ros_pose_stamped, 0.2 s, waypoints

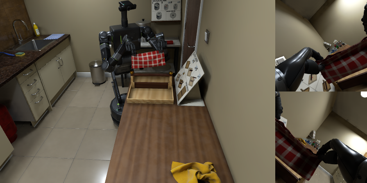R 512 -68 270, 70 -10 -71, 70 -10 71, 0, tips 14 45 125, 25 56 127, 6 59 124, -10 43 56, -22 42 51. L 561 146 275, 67 -23 -71, -67 23 -71, 2, tips 15 -43 124, 23 -57 125, 7 -61 125, -10 -43 56, -22 -42 51. Base. Camera 1894 -475 833, -81 25 -54, 32 95 -4
right_pose: {position: {x: 0.5118, y: -0.0685, z: 0.2701}, orientation: {x: 0.697, y: 0.607, z: 0.249, w: 0.289}}
right_gripper: {position: 0.0000}
right_thumb: {thumb_x: 0.0140, thumb_y: 0.0452, thumb_z: 0.1247}
right_index: {index_x: 0.0252, index_y: 0.0557, index_z: 0.1265}
right_middle: {middle_x: 0.0060, middle_y: 0.0595, middle_z: 0.1241}
right_ring: {ring_x: -0.0100, ring_y: 0.0434, ring_z: 0.0557}
right_little: {little_x: -0.0217, little_y: 0.0415, little_z: 0.0510}
left_pose: {position: {x: 0.5612, y: 0.1457, z: 0.2755}, orientation: {x: -0.539, y: 0.751, z: -0.311, w: 0.221}}
left_gripper: {position: 0.0016}
left_thumb: {thumb_x: 0.0150, thumb_y: -0.0427, thumb_z: 0.1240}
left_index: {index_x: 0.0232, index_y: -0.0574, index_z: 0.1254}
left_middle: {middle_x: 0.0070, middle_y: -0.0613, middle_z: 0.1252}
left_ring: {ring_x: -0.0101, ring_y: -0.0426, ring_z: 0.0557}
left_little: {little_x: -0.0219, little_y: -0.0416, little_z: 0.0509}
base: {forward: 0.0000, left: 0.0000, turn_left: 0.000}

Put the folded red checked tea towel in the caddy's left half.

right_pose: {position: {x: 0.5171, y: -0.0584, z: 0.2565}, orientation: {x: 0.709, y: 0.590, z: 0.244, w: 0.298}}
right_thumb: {thumb_x: 0.0168, thumb_y: 0.0640, thumb_z: 0.1173}
right_index: {index_x: 0.0214, index_y: 0.0432, index_z: 0.1217}
right_middle: {middle_x: 0.0058, middle_y: 0.0546, middle_z: 0.1221}
right_ring: {ring_x: -0.0104, ring_y: 0.0431, ring_z: 0.0558}
right_little: {little_x: -0.0213, little_y: 0.0413, little_z: 0.0513}
left_pose: {position: {x: 0.5756, y: 0.1539, z: 0.2636}, orientation: {x: -0.519, y: 0.763, z: -0.320, w: 0.214}}
left_gripper: {position: 0.0000}
left_thumb: {thumb_x: 0.0167, thumb_y: -0.0589, thumb_z: 0.1172}
left_index: {index_x: 0.0216, index_y: -0.0483, index_z: 0.1220}
left_middle: {middle_x: 0.0060, middle_y: -0.0527, middle_z: 0.1218}
left_ring: {ring_x: -0.0106, ring_y: -0.0422, ring_z: 0.0559}
left_little: {little_x: -0.0212, little_y: -0.0408, little_z: 0.0516}
base: {forward: 0.0000, left: -0.0002, turn_left: 0.000}
